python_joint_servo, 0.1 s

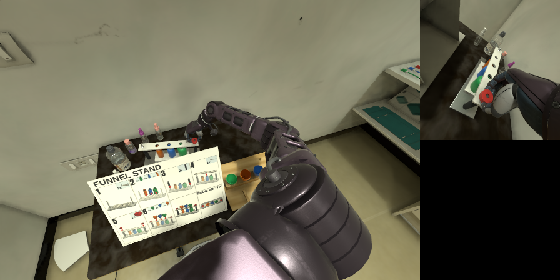R joints 29 51 -35 71 87 -55 -52, 501 -319 129, -1 0 -100, 69 72 -1, 21, tips 11 23 104, 20 57 105, 5 55 104, -9 34 53, -18 33 48. Torso joints 777. Base. Head -42 52. Camera 106 -55 741, 45 -41 -79, -68 -74 0
arm.servo_j([0.501, 0.898, -0.612, 1.248, 1.514, -0.952, -0.912])
arm.gripper.move(0.021)
arm.move_thumb(0.011, 0.023, 0.104)
arm.move_index(0.020, 0.057, 0.105)
arm.move_middle(0.005, 0.055, 0.104)
arm.move_ring(-0.009, 0.034, 0.053)
arm.move_little(-0.018, 0.033, 0.048)
torso.move(0.777)
base.move(0.000, 0.000, 0.000)
head.move(-0.741, 0.914)

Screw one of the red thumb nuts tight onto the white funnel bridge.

arm.servo_j([0.313, 0.886, -0.465, 1.500, 1.006, -0.834, -0.127])
arm.gripper.move(0.006)
arm.move_thumb(0.015, 0.035, 0.101)
arm.move_index(0.019, 0.051, 0.104)
arm.move_middle(0.005, 0.052, 0.103)
arm.move_ring(-0.009, 0.034, 0.051)
arm.move_little(-0.017, 0.033, 0.046)
head.move(-0.740, 0.914)
